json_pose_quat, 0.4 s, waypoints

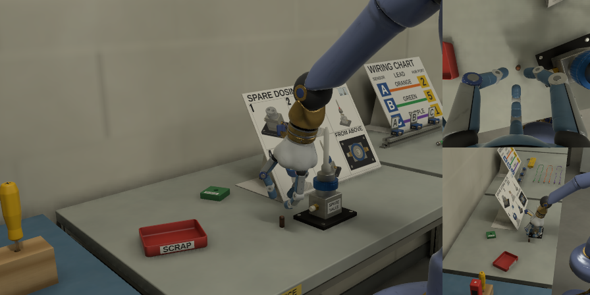R 441 -160 76, 30 -13 -95, -92 -30 -25, 31, tips 0 -24 146, 20 12 145, -20 11 145. Camera 57 733 443, 50 -83 -25, -86 -51 -4
{"arm": {"position": [0.441, -0.160, 0.076], "rotation": [0.038, -0.789, 0.593, -0.159], "gripper": 0.031, "thumb": [0.000, -0.024, 0.146], "index": [0.020, 0.012, 0.145], "middle": [-0.020, 0.011, 0.145]}}

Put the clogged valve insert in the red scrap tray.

{"arm": {"position": [0.440, -0.160, 0.059], "rotation": [0.037, -0.788, 0.595, -0.154], "gripper": 0.021, "thumb": [0.000, -0.017, 0.143], "index": [0.012, 0.007, 0.142], "middle": [-0.012, 0.006, 0.142]}}
